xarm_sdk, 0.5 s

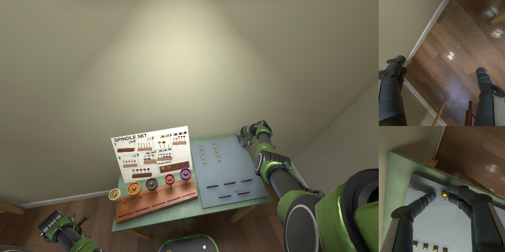R 657 -474 835, 0 0 -100, -87 -49 0, 21, tips 0 -19 145, 12 19 146, -12 19 146. L 322 557 741, 30 29 -91, -71 -57 -42, 126, tips 0 75 145, 12 -74 147, -12 -74 147. Base. Head -9 49. Camera 111 -12 1716, 65 -10 -75, -15 -99 0
right.set_servo_cartesian([656.5, -474.3, 834.6, 179.9, 0.1, -60.5])
right.set_gripper_position(143)
right.move_thumb(0.0, -19.4, 145.1)
right.move_index(11.5, 18.5, 146.3)
right.move_middle(-11.5, 19.2, 146.5)
left.set_servo_cartesian([322.1, 557.5, 740.9, -155.4, 2.0, -50.2])
left.set_gripper_position(850)
left.move_thumb(0.0, 75.2, 145.4)
left.move_index(11.5, -74.1, 146.5)
left.move_middle(-11.5, -74.1, 146.5)
base.move(0.0, 0.0, 0.0)
head.move(-8.7, 48.7)

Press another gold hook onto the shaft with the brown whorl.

right.set_servo_cartesian([654.7, -474.3, 834.8, 179.9, 0.1, -60.5])
right.set_gripper_position(61)
right.move_thumb(0.0, -13.5, 145.3)
right.move_index(11.5, 12.1, 146.3)
right.move_middle(-11.5, 11.1, 146.5)
left.set_servo_cartesian([322.1, 557.5, 741.1, -155.4, 2.0, -50.2])
